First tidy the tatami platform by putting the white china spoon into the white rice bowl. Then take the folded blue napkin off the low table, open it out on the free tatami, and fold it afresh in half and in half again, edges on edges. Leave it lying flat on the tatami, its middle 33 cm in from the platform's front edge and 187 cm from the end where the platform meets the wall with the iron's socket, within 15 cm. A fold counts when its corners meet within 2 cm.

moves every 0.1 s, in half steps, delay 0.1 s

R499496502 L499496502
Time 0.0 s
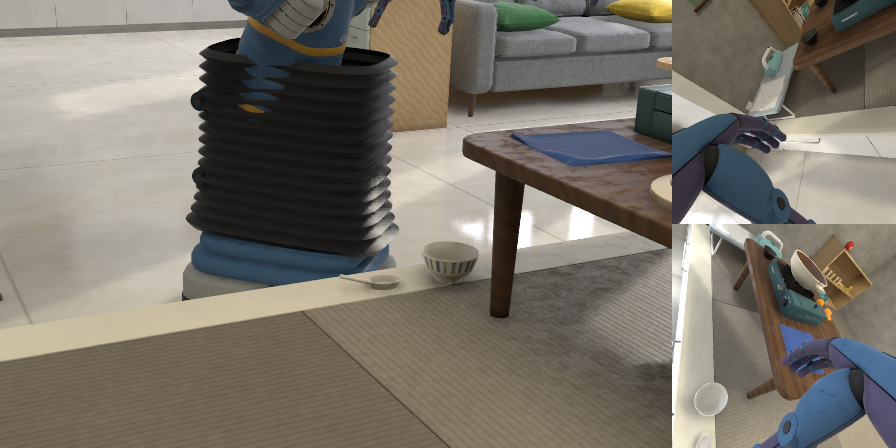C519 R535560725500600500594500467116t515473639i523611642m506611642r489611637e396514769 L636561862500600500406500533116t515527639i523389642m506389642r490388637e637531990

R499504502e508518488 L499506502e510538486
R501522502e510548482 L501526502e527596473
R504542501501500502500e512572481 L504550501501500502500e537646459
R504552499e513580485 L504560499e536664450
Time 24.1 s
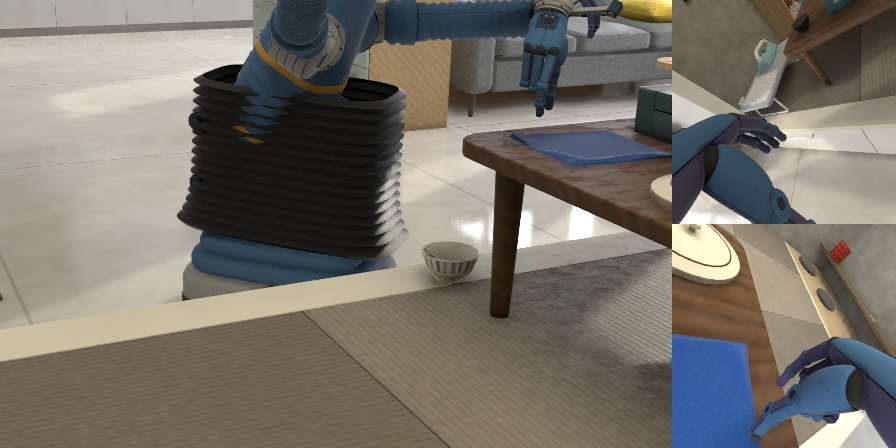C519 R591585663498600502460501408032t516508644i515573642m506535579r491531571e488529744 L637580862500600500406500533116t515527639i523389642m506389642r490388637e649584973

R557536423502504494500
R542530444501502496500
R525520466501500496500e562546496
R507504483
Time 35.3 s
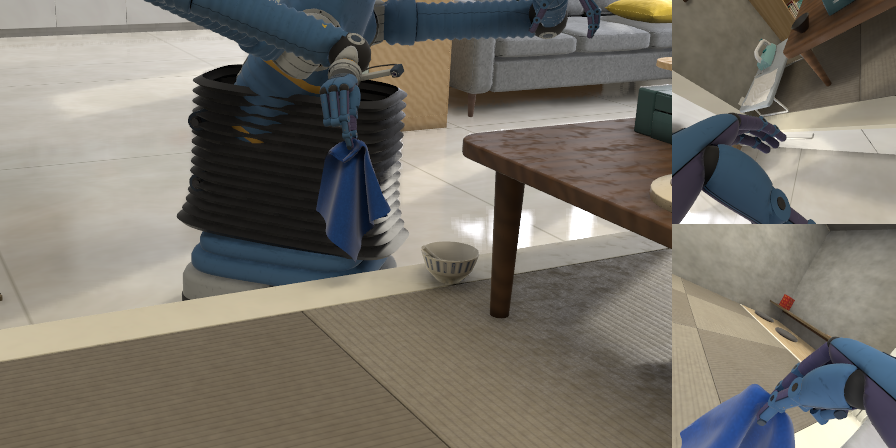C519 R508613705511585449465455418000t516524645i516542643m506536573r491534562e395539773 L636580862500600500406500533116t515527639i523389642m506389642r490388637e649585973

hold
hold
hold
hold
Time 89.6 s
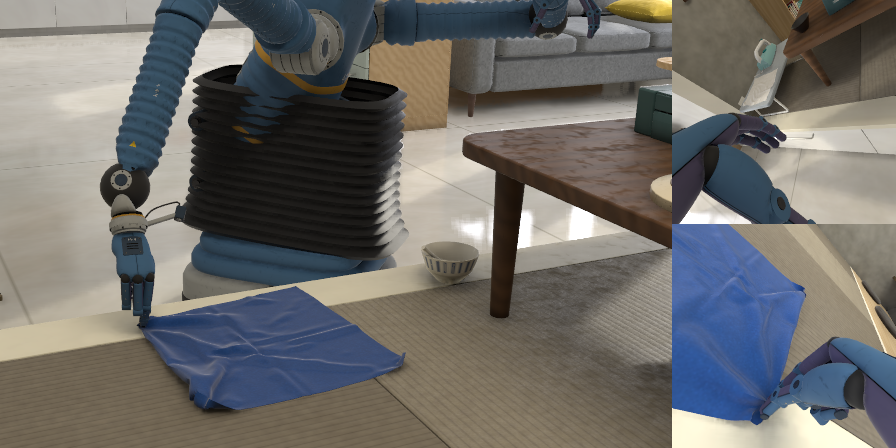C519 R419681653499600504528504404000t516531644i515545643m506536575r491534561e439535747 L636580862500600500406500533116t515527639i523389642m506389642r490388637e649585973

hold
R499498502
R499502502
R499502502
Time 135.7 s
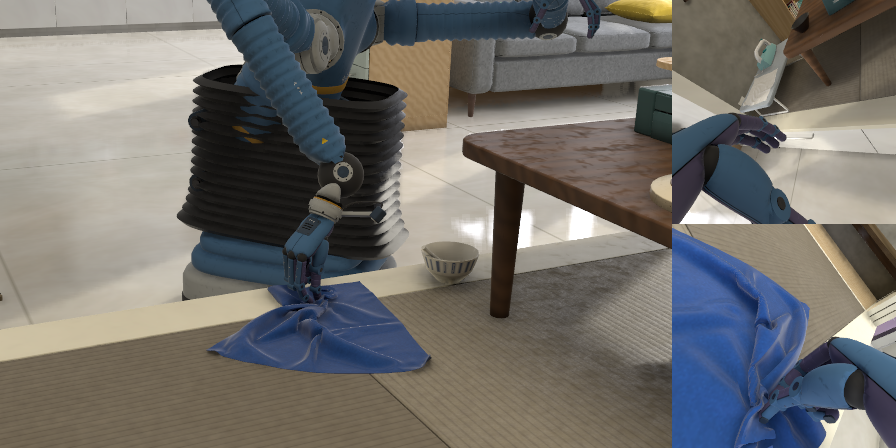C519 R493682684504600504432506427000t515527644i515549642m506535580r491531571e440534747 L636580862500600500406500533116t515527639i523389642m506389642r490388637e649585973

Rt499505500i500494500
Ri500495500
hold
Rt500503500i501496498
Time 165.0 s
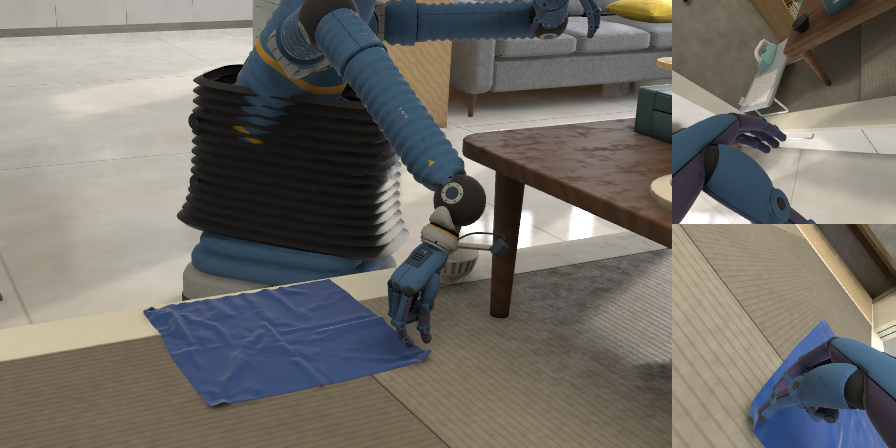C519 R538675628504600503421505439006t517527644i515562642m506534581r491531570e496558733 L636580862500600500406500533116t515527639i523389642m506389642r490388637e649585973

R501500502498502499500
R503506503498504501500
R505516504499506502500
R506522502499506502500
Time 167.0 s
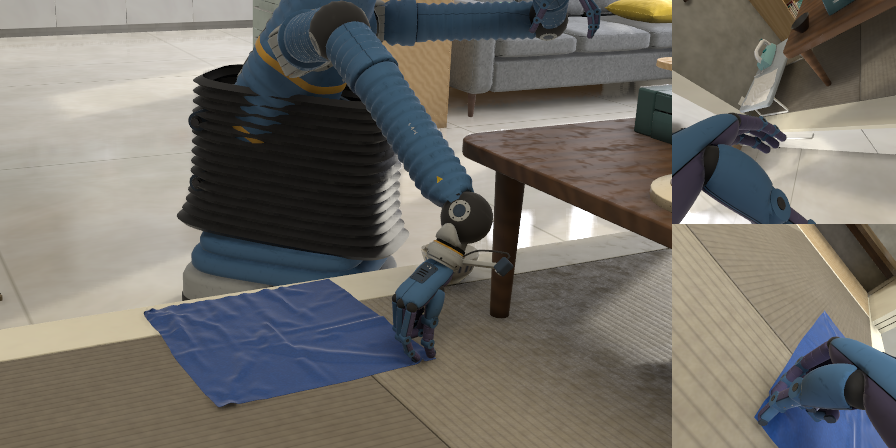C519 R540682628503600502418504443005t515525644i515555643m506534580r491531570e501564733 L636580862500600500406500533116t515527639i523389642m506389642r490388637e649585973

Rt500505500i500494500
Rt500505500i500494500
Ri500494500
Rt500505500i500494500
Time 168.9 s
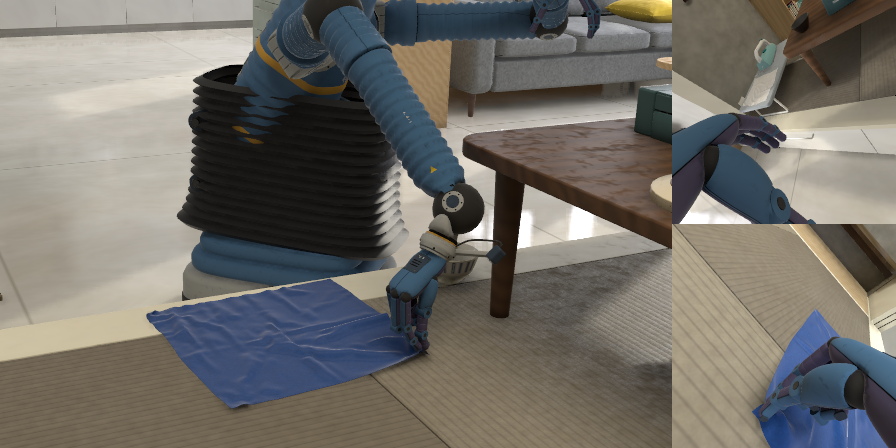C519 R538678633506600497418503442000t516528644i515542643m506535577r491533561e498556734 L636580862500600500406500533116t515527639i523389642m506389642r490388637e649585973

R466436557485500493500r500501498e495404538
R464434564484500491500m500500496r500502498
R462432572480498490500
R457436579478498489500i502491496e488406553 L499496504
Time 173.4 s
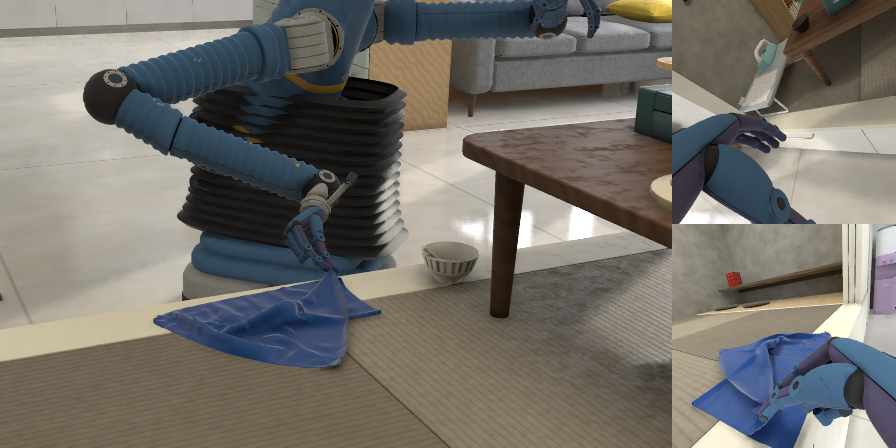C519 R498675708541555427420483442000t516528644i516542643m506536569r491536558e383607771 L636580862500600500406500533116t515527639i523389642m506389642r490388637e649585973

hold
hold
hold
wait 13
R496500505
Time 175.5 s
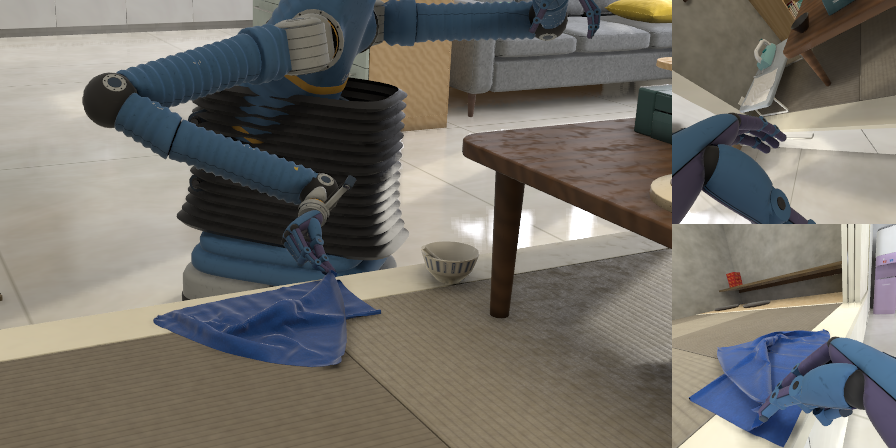C519 R497678710541555427421482442000t516528644i516542643m506536569r491536558e382609772 L636580862500600500406500533116t515527639i523389642m506389642r490388637e649586973

R487520523496500499500e492532519 Le499496502
R488516517496500499500e497524511
R493508510e498514506
Re502508501
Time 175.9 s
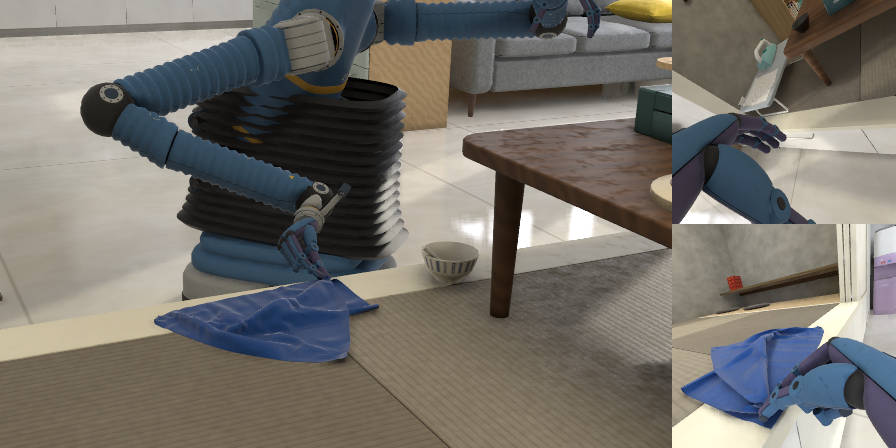C519 R495683714541553426421481442000t516528644i516542643m506536569r491536558e380615776 L636580862500600500406500533116t515527639i523389642m506389642r490388637e649585973

R499500504500498500500t499508500i501492496
Ri501491496
R498498501t498509500
hold
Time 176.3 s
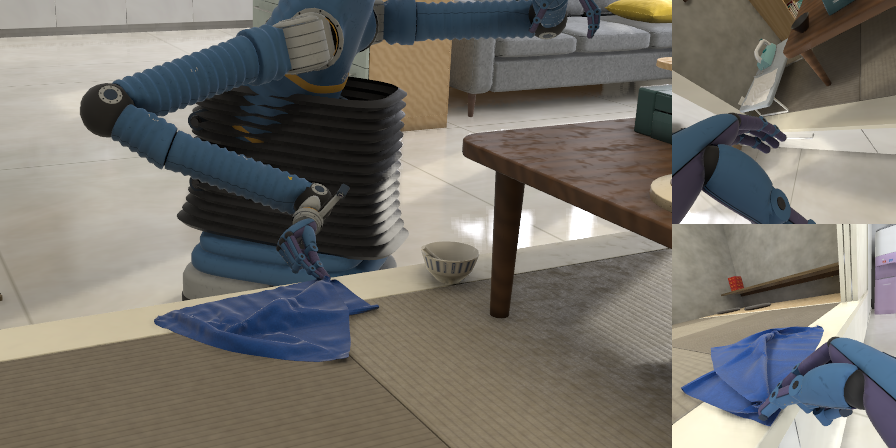C519 R495683714542552426421481442000t517529644i516542643m506536568r491536558e379615777 L636580862500600500406500533116t515527639i523389642m506389642r490388637e649585973

Rt498507500i501493496m500500499r500500501
Rt498502500i500503498m500498503r500498505
Rt497496500i499514499m500499504r500497510
Rt497494500i499518501m500499509r500499508
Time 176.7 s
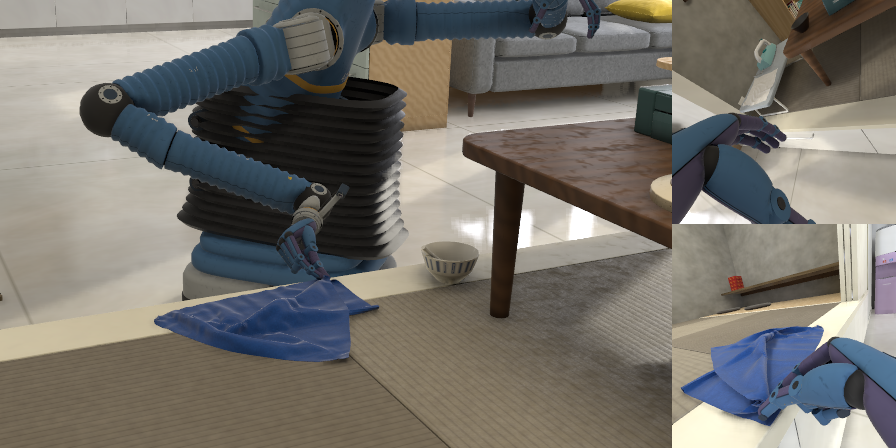C519 R495683714542553426421481442000t518529645i516543641m506535570r491534561e379615778 L636580862500600500406500533116t515527639i523389642m506389642r490388637e649585973

Rt496493500i499514501m500499508r500499507
Rt496492499r500498504
Rm500500503
Rt495493499m500500503
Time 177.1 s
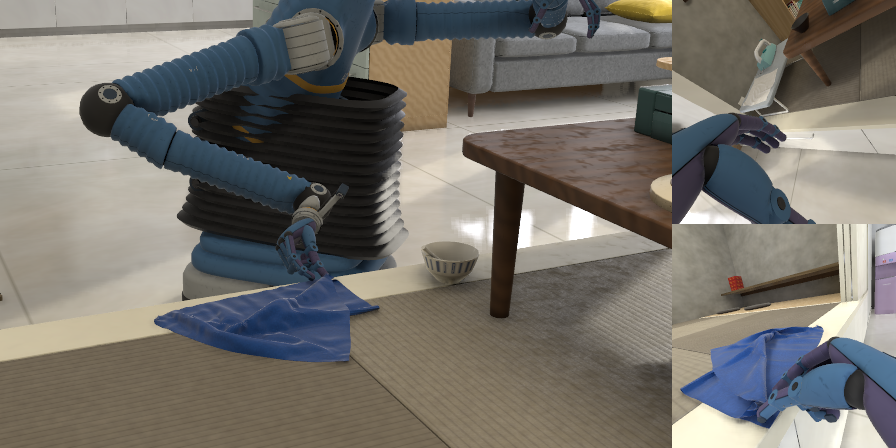C519 R495683714542553426421481442007t517525644i515560642m506534578r491531571e379615778 L636580862500600500406500533116t515527639i523389642m506389642r490388637e649585973

Rt494493499
Rm500500503
Rt494493499
Rt493493499
hold
Rt492493499
hold
R498498506t492492499e501514504
R494496513e492524519
R488484519505500506500t492493499e483522530
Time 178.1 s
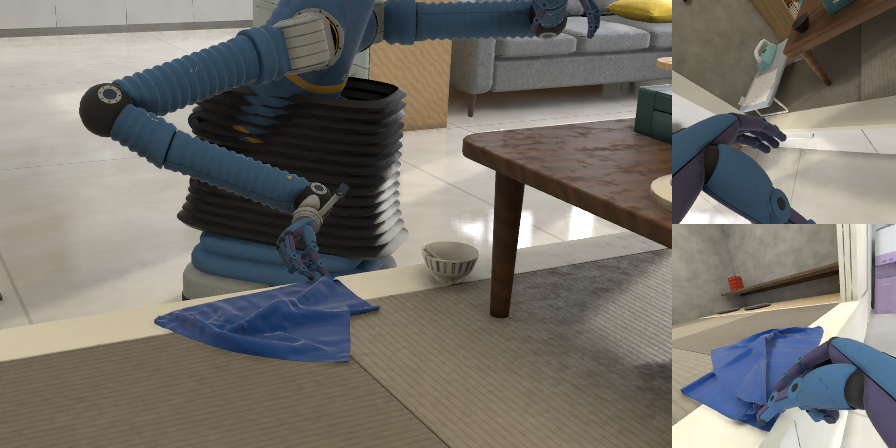C519 R495682714542552426421481442009t516523645i515560642m506534579r491531571e379616779 L636580862500600500406500533116t515527639i523389642m506389642r490388637e649585973

R485470523510498509500e481500528
R485456514514496515500t496499499e478472516
R489450503518494518500t500503500e486462506
R492460498516494515500t501503500
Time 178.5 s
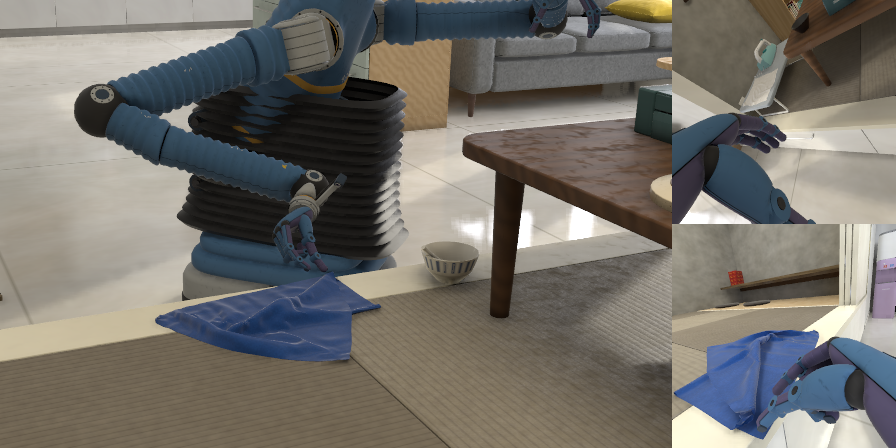C519 R492678718539560430423480440012t513519644i515560642m506533579r491531571e374616785 L636579862500600500406500533116t515527639i523389642m506389642r490388637e649585973

R496472501510496509500t501502500
R498486501
Rm500501502
Rt499500499
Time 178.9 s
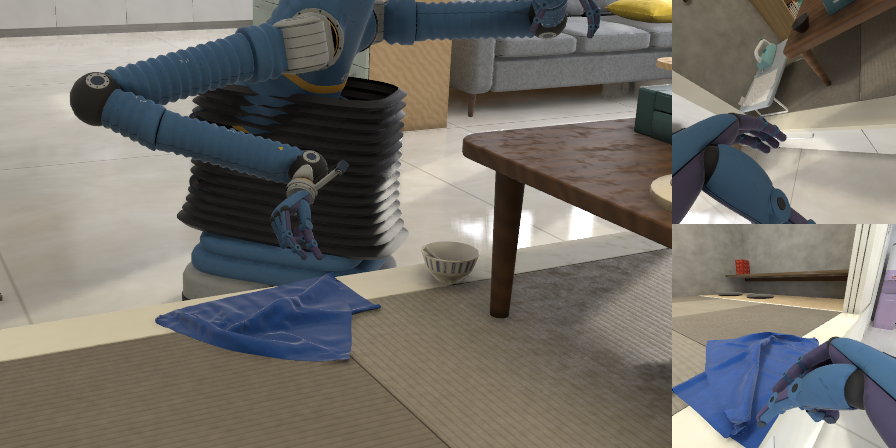C519 R491673718536568436426479436009t516523644i515560642m506534579r491531571e372611786 L636580862500600500406500533116t515527639i523389642m506389642r490388637e649585973

R498496501
hold
Rt499498499
R498496499t499496499i500501500m500500502
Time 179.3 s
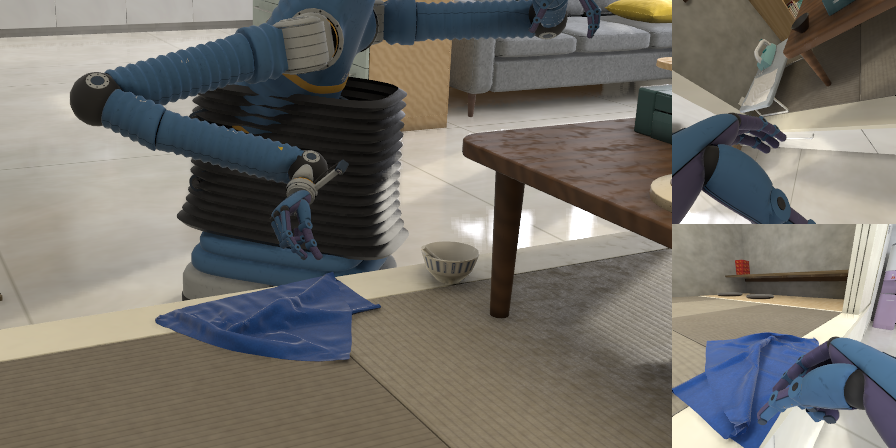C519 R491673718536568436426479436007t516525644i515561642m506534579r491531571e372611786 L636580862500600500406500533116t515527639i523389642m506389642r490388637e649585973

R493494494501496502500t499492499i500504500
R487490488502490507500t499489499i500507500
R475488478503480511500t499487498i500510500
R464486468504472516500t499486498i500511500
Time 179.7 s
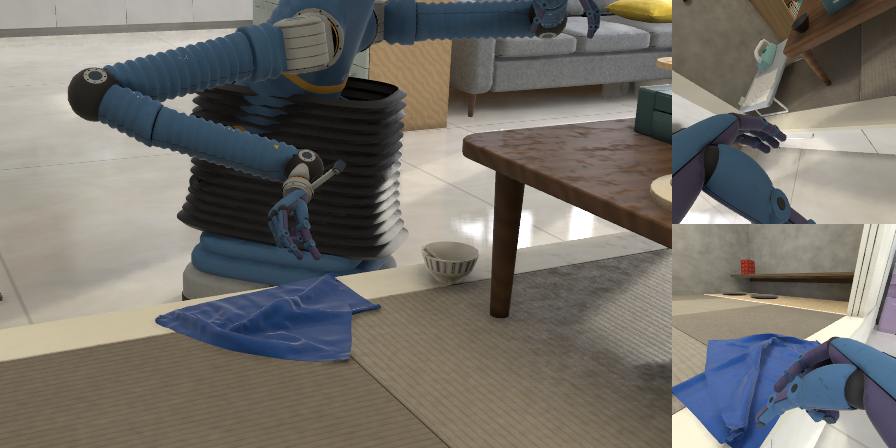C519 R489672716537570439430477432015t517520644i515566642m506534580r491531571e371609787 L636580862500600500406500533116t515527639i523389642m506389642r490388637e649585973

R459482463505468518500t499485497i500511500
R459480463505468518500t499484497i500510500m500501501
R459482463504468516500t499484497i500510500
R459484463504468516500t499484496i500510500
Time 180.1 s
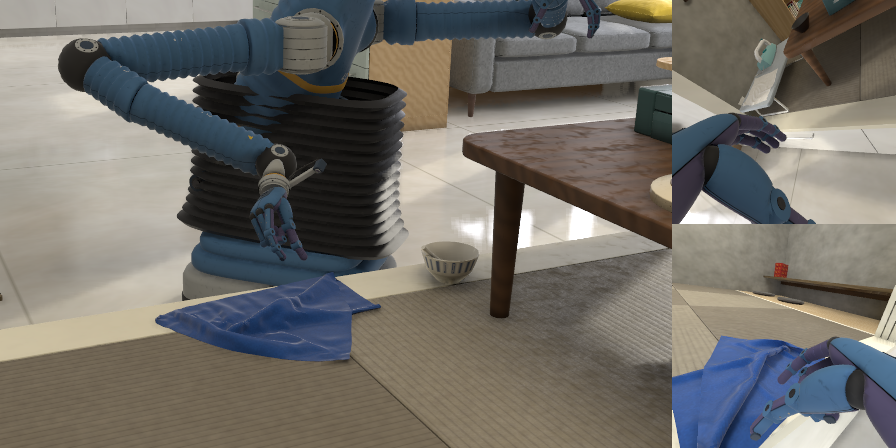C519 R481670709540577450451473418035t517507644i515581642m506534582r491531571e364595795 L636580862500600500405500533116t515527639i523389642m506389642r490388637e649585973

R459482463503468518500t499485497i500511500
R460482461505468518500t499487500i500511500m500500499
R460484461505468518500t499487499i500511500
R462486459503468518500t500494501m501500499
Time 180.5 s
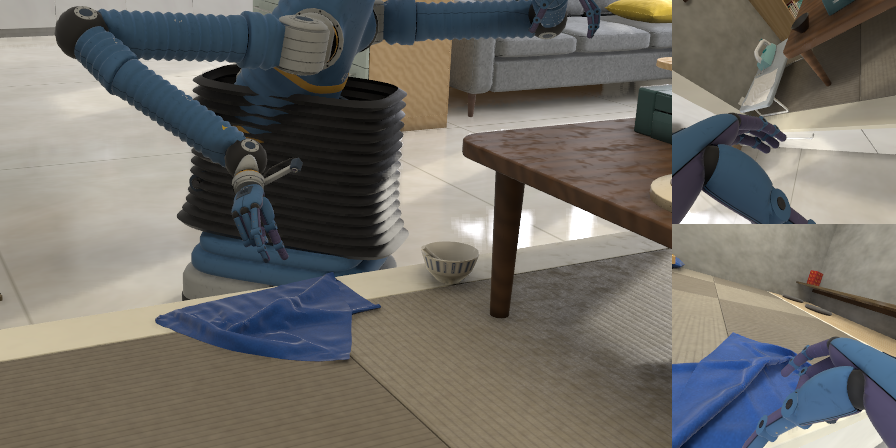C519 R473668701540584463475471408060t515490642i515595642m506535581r491531571e363578800 L636580862500600500406500533116t515527639i523389642m506389642r490388637e649585973

R465488458504470516500t500494499
R465488458506470516500t500496499
R465488456505468518500
R465490456503468518500t500499499
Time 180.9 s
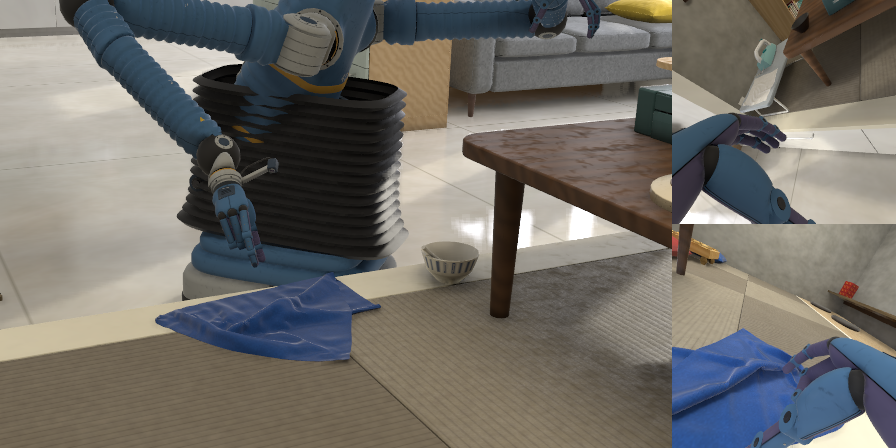C519 R465667692536590474500473404069t515483642i515600642m507535581r491531571e366562798 L636580862500600500406500533116t515527639i523389642m506389642r490388637e649585973

R466494454504468516500
R466496452504470516500
R469500451505470518500
R469500449505470518500
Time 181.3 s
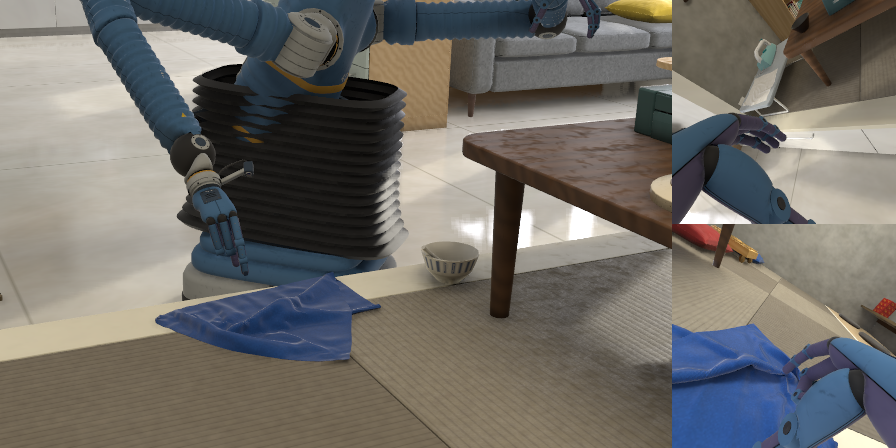C519 R458667683529595485526477406070t515483641i515600642m507535581r491531571e375549791 L636580862500600500406500533116t515527639i523389642m506389642r490388637e649585973

R472502448505468518500
R470504447503468518500
R473506446503470518500
R473508446503470518500
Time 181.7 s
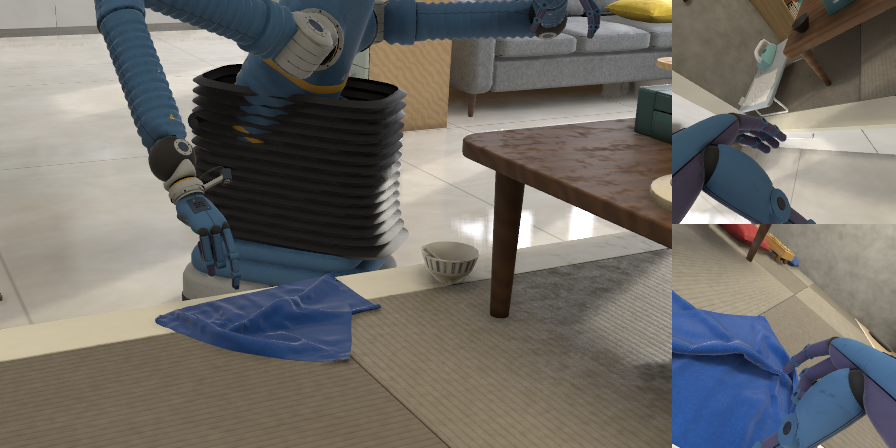C519 R451669672518598494549485414070t515483641i515600642m507535581r491531571e386542780 L636580862500600500406500533116t515527639i523389642m506389642r490388637e649585973

R473508444505470518500
R473510444505468518500e551522440
R473510444505468518500e546532443
R476508449504472516500
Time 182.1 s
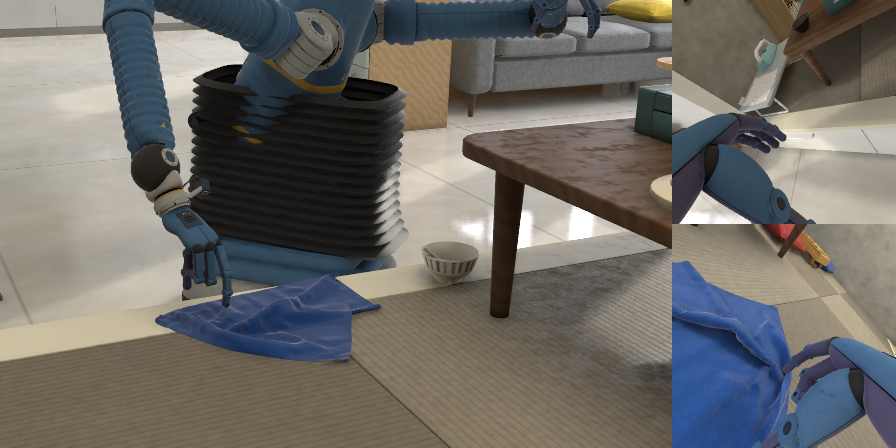C519 R445672660506600500569496428070t515483641i515600642m507535581r491531571e397543769 L636580862500600500406500533116t515527639i523389642m506389642r490388637e649585973

R482504463502480513500
R488500478500486508500
R495498490
hold
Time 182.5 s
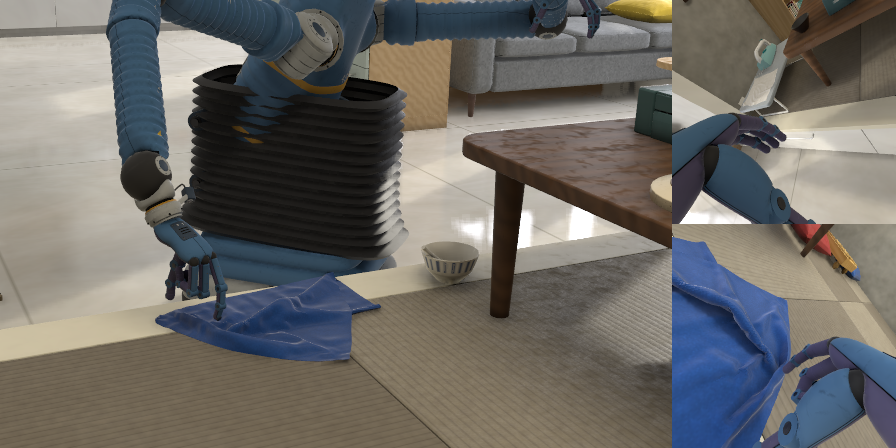C519 R441673653498600502579503438070t515483641i515600642m507535581r491531571e403547762 L636580862500600500406500533116t515527639i523389642m506389642r490388637e649585973

R499496502
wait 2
R498498501
R498504501
R496514501
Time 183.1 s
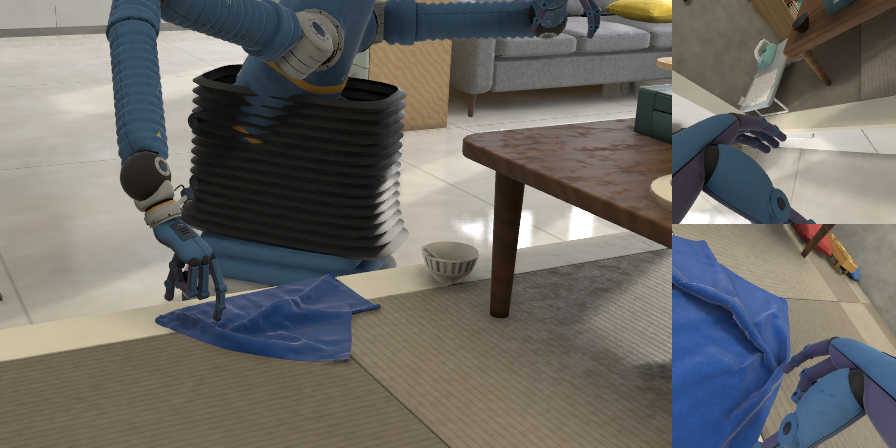C519 R441674653498600502579503438070t515483641i515600642m507535581r491531571e403548761 L636580862500600500406500533116t515527639i523389642m506389642r490388637e649585973

R495524503499502498500
R493530504497502497500
R493530504497502497500
R493524504497502497500
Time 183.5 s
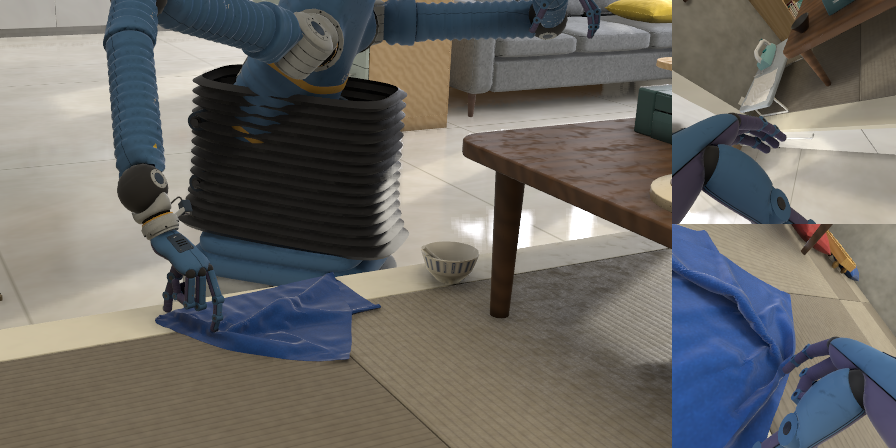C519 R440680653499600501578501437070t515483641i515600642m507535581r491531571e402551761 L636580862500600500406500533116t515527639i523389642m506389642r490388637e649585973

R495516503
R498506501
hold
R499502502
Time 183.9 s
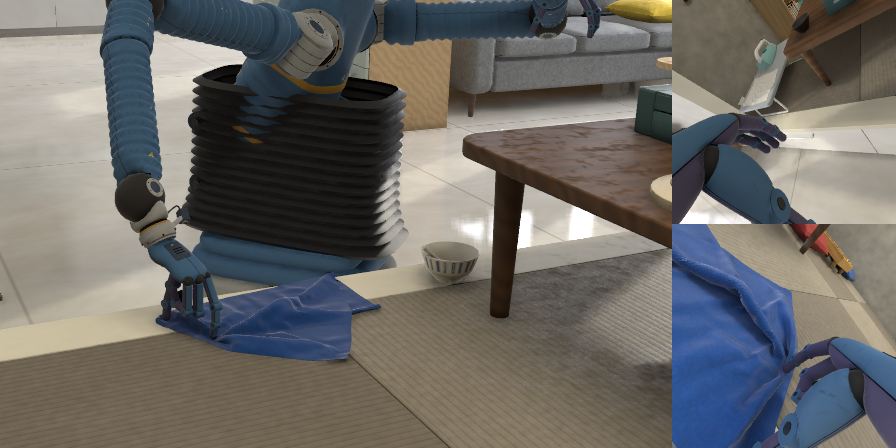C519 R439683653501600499577499437070t515482641i515601642m507535581r491531571e400555761 L636580862500600500406500533116t515527639i523389642m506389642r490388637e649585973

hold
hold
R495502503500504500500
R491502502500510500500
R483502501502518501500
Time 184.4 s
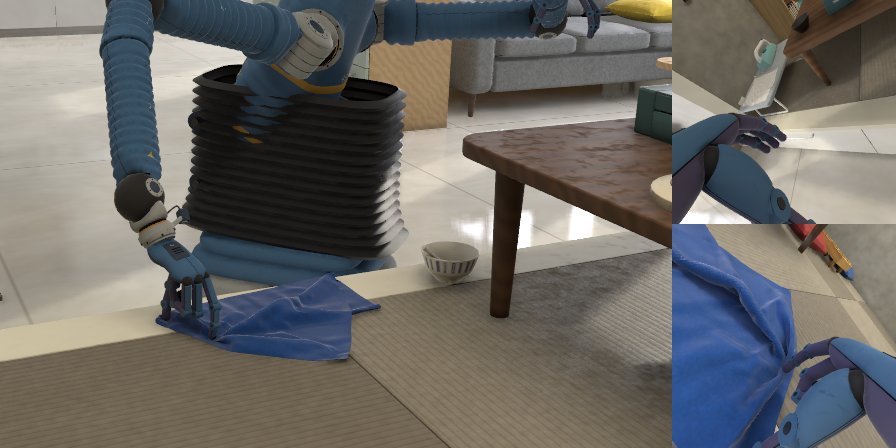C519 R439683653501600499576499435071t515482641i515601642m507535581r491531571e399555761 L636580862500600500406500533116t515527639i523389642m506389642r490388637e649585973

R477500501502526501500
R472500502500532500500i500498500
R472500502499532502500i500497500
R472500502499532502500t500500499
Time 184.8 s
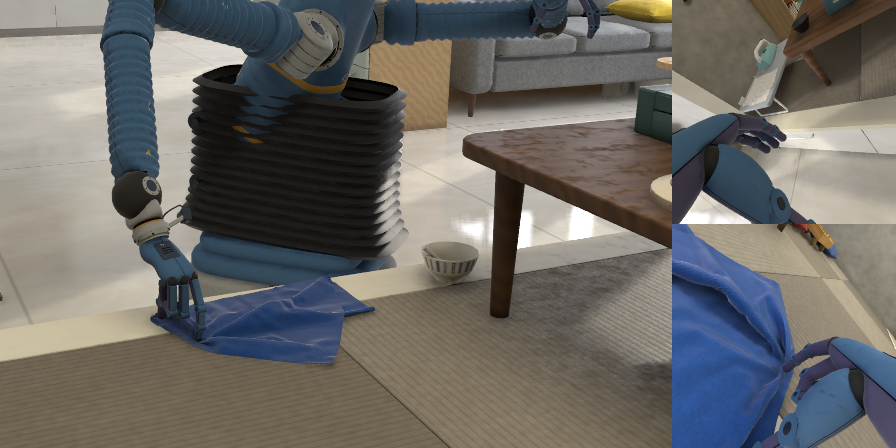C519 R434683653501600499562499422070t515483641i515601642m507535581r491531571e400552762 L636580862500600500406500533116t515527639i523389642m506389642r490388637e649585973

R474500503500530500500i499498501
R479500502500524500500i499498501
R487498502500516500500
R493500502t499499500
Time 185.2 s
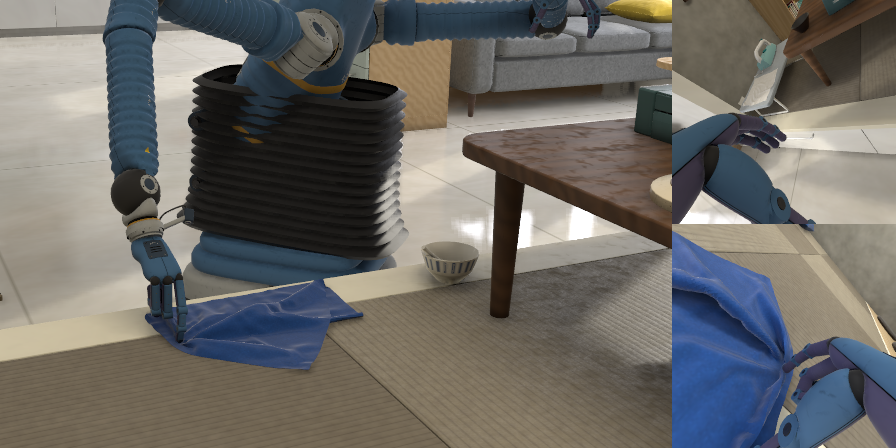C519 R430683653501600499547499412070t515483641i515601642m507535581r491531571e402547762 L636580862500600500406500533116t515527639i523389642m506389642r490388637e649585973

R498500501501502502500i500497501
hold
hold
Ri500497500
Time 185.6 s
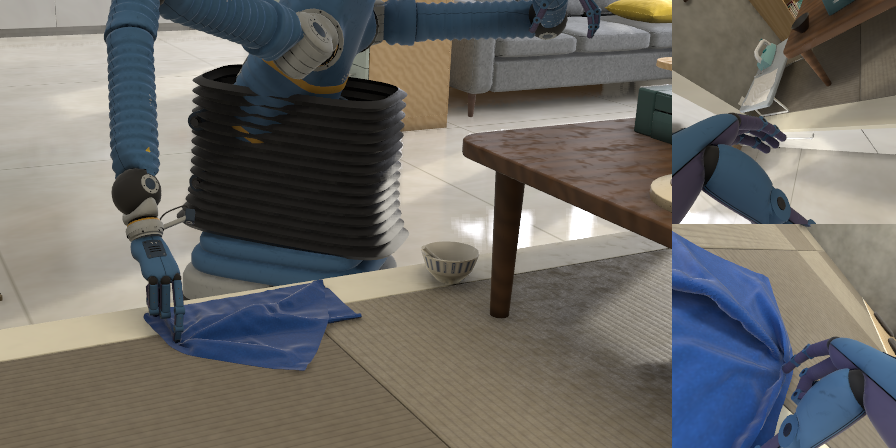C519 R429683653500600499545499411071t514482641i515601642m507535581r491531571e403546762 L636580862500600500406500533116t515527639i523389642m506389642r490388637e649585973

R498498501t501501501
R498494501
R498486501
R498474501
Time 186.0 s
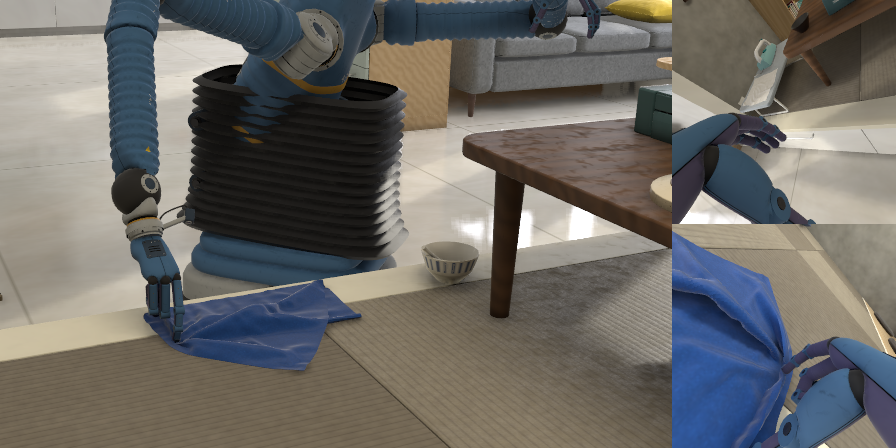C519 R429683653500600499545499411069t515482641i515599642m507535581r491531571e403546762 L636580862500600500406500533116t515527639i523389642m506389642r490388637e649585973

R492466500i500501500
R489464497i500502500
R487472496i500502500e500500500
R490480497e499506498
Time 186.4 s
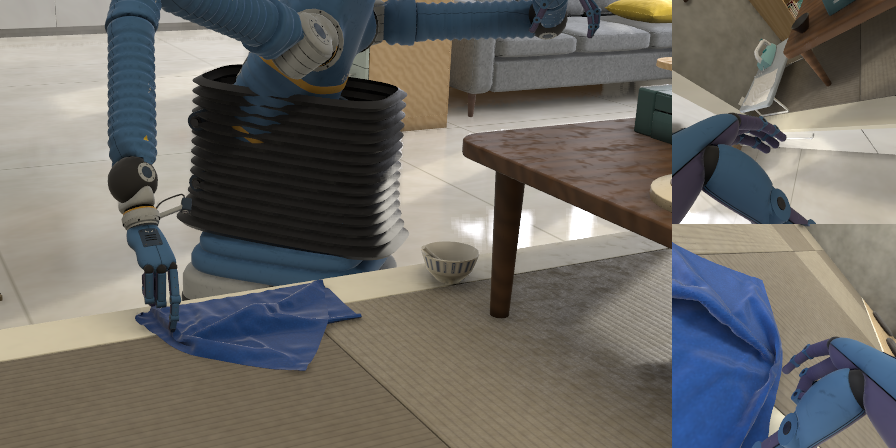C519 R427677652500600500545500411069t515483641i515599642m507535581r491531571e404542763 L636580862500600500406500533116t515527639i523389642m506389642r490388637e649585973

R494488498i500501500e502506494
Re507506492
hold
hold
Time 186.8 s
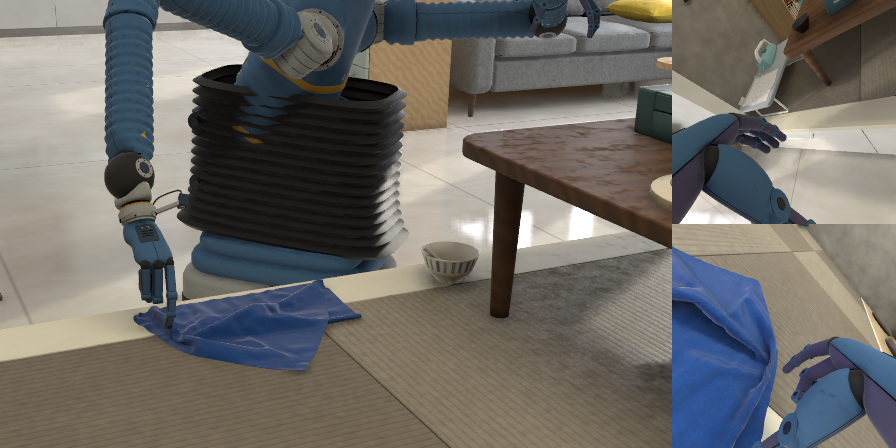C519 R426675652500600500545500411070t515483642i515600642m507535581r491531571e403542764 L636580862500600500406500533116t515527639i523389642m506389642r490388637e649585973

hold
R498498501500498500500
R498504501500496500500
R496512501498492499500
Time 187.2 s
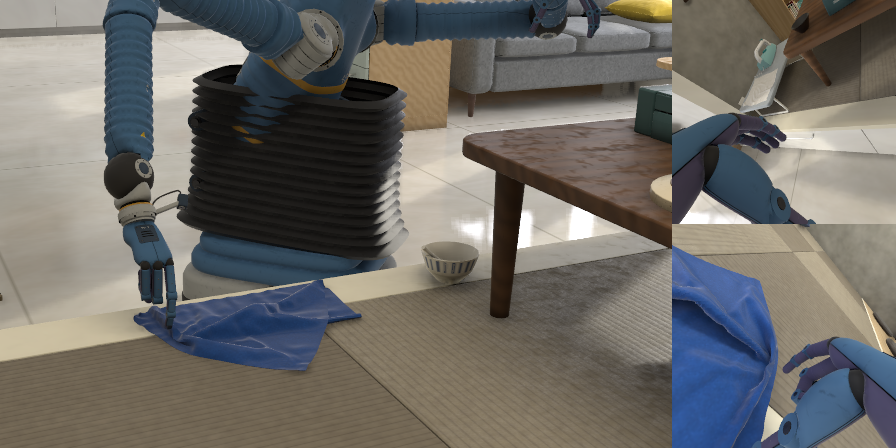C519 R426676652500600500546500411070t515483642i515600642m507535581r491531571e403542764 L636580862500600500406500533116t515527639i523389642m506389642r490388637e649585973

R493520502498488499500
R493524502499488498500
R495524503499488498500
R496516501498490499500
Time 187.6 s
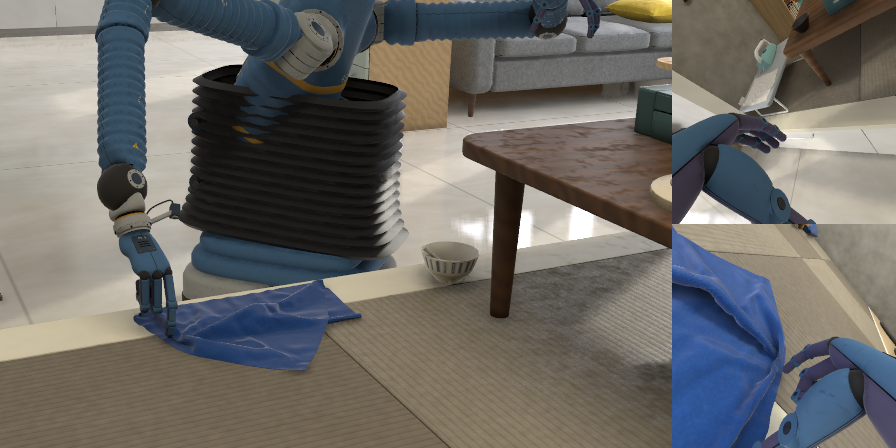C519 R425681652501600499553499415070t515483642i515600642m507535581r491531571e399548764 L636580862500600500406500533116t515527639i523389642m506389642r490388637e649585973

R498506501500494500500
R498500501
Rt499500500
hold
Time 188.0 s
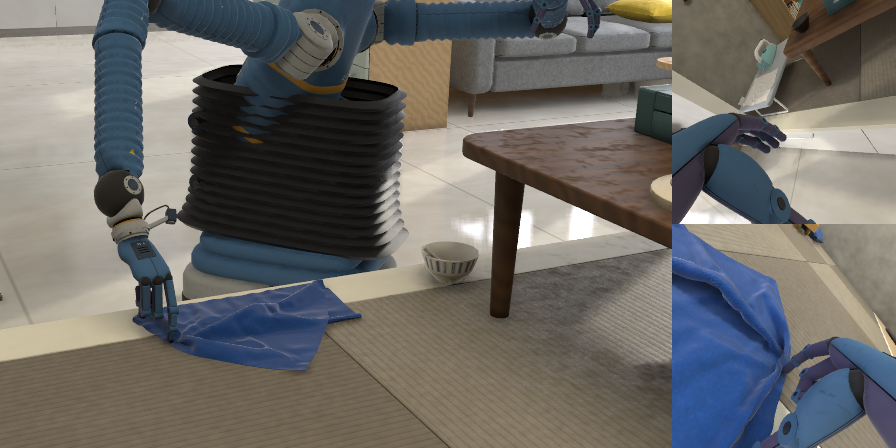C519 R425683652501600499556499417070t516482641i515600642m507535581r491531571e398552764 L637580862500600500406500533116t515527639i523389642m506389642r490388637e649585973

hold
R496498501498502499500
R494498500498508499500
R488498498498516499500t499501500
R483498495498522499500
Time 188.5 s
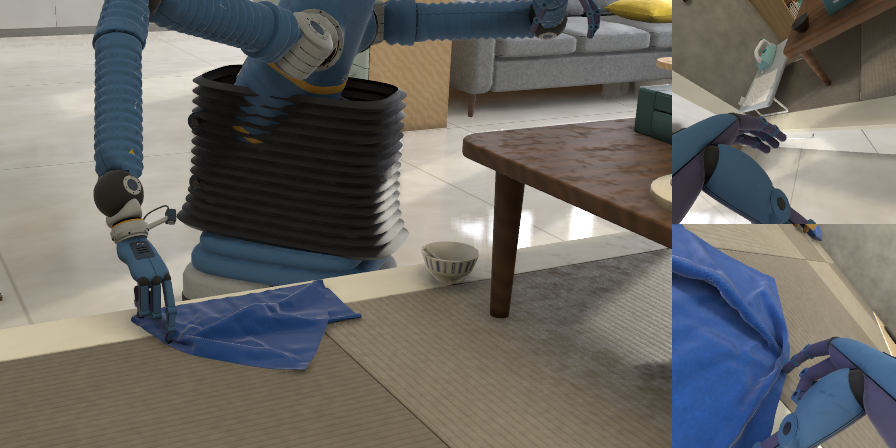C519 R424683652501600499554499416071t515482641i515601642m507535581r491531571e398551764 L636580862500600500406500533116t515527639i523389642m506389642r490388637e649585973

R481498494498526499500
R483498493498526499500
R487498496498520499500t499501500
R490498497498514499500
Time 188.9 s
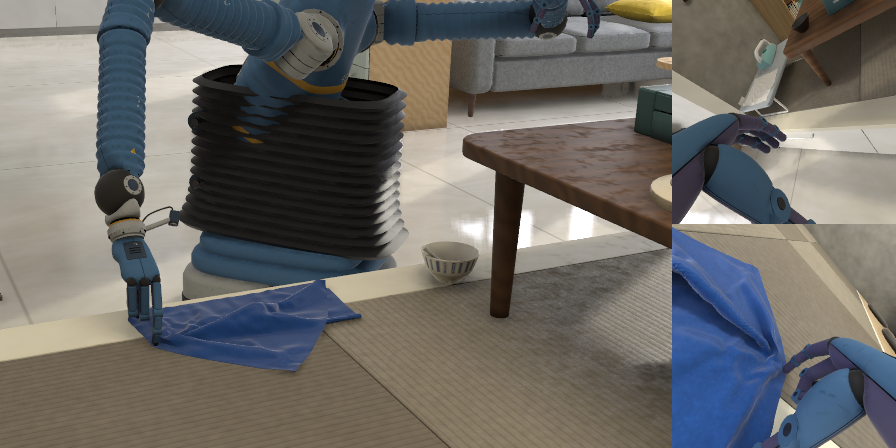C519 R421683650501600499539499408071t515482641i515601642m507535581r491531571e402548762 L636580862500600500406500533116t515527639i523389642m506389642r490388637e649585973

Rt499501500
Rt499501500
hold
hold
R499490502
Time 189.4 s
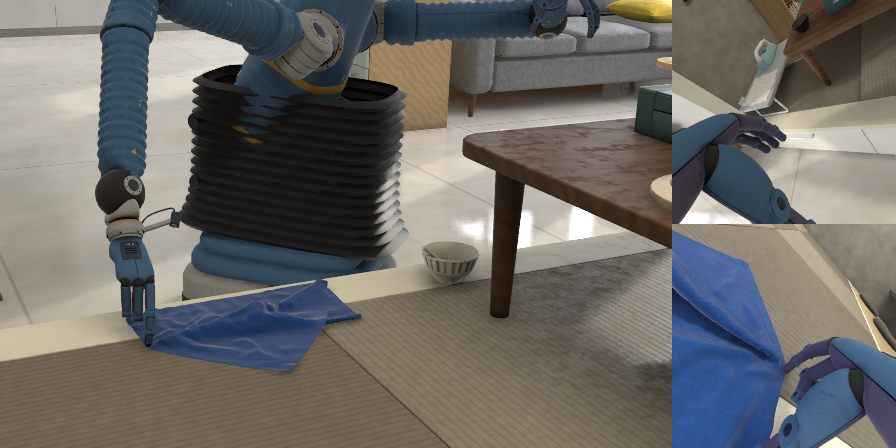C519 R420683650501600499533499406070t515482641i515601642m507535581r491531571e403547761 L636580862500600500406500533116t515527639i523389642m506389642r490388637e649585973

R502480501498498499500
R508470494498490499500
R514468489500480500500t501500500
R520478483500472500500t501499500
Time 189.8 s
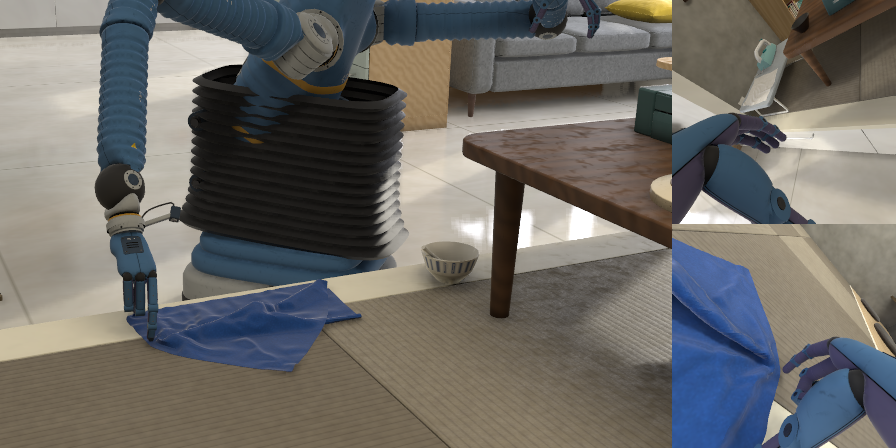C519 R421679649501600498538498407070t514483641i515601642m507535581r491531571e403545762 L636580862500600500406500533116t515527639i523389642m506389642r490388637e649585973

R523492480500466500500
R525500480502466501500
R525500480502466501500e503550478
R525498480500466500500
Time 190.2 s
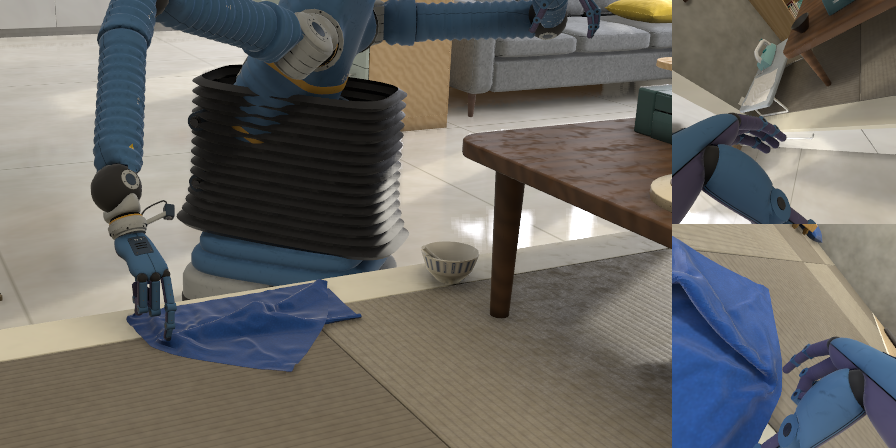C519 R426678645500600500559499419071t515482641i515601642m507535581r491531571e403551760 L636580862500600500406500533116t515527639i523389642m506389642r490388637e649585973

R522496482500468500500
R517498486500476500500
R511496491500484500500 L499498502
hold
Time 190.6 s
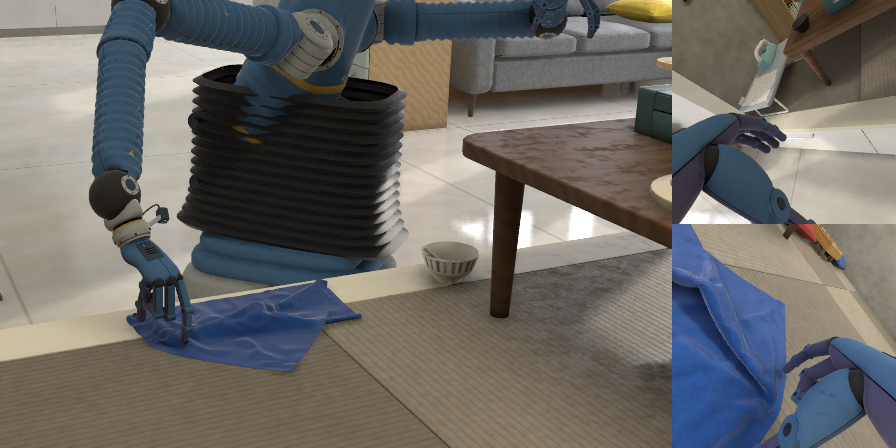C519 R430679641500600500574500433071t515482641i515601642m507535581r491531571e403558757 L636580862500600500406500533116t515527639i523389642m506389642r490388637e649585973

hold
hold
R498500501500502500500
R498504499500504500500
R497512497500510500500
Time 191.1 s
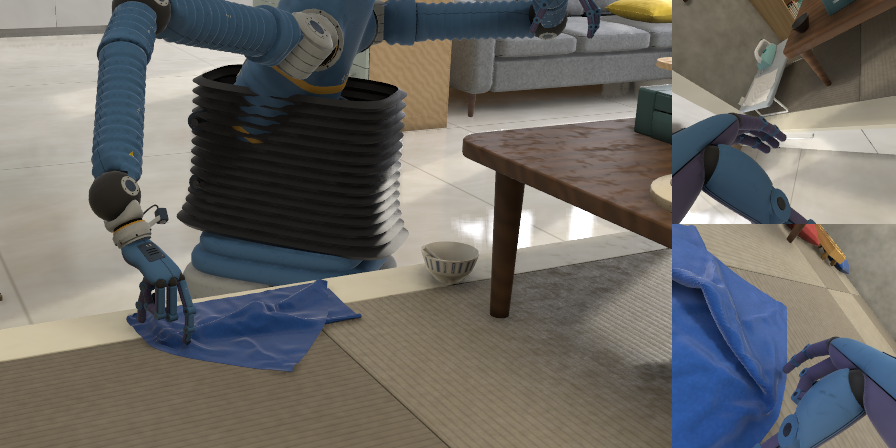C519 R430679641500600500575500434071t515482641i515601642m507535581r491531571e404559756 L636580862500600500406500533116t515527639i523389642m506389642r490388637e649585973

R495516496500512500500
R494514498500510500500
R496508499500508500500
hold
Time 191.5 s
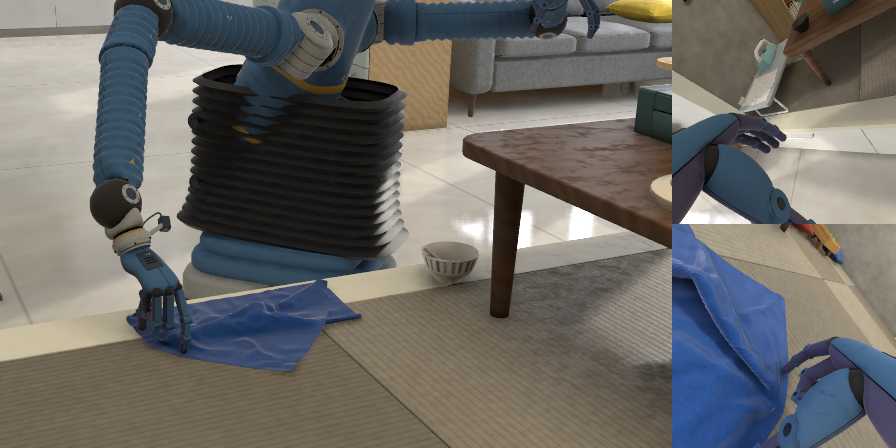C519 R430683640500600500570500429071t515482641i515601642m507535581r491531571e405560755 L636580862500600500406500533116t515527639i523389642m506389642r490388637e649585973

hold
Ri500499500
R499500502
Rt500501500
R499500502500502500500t500497500i499502500
R498500499500506500500t500496499i499503500
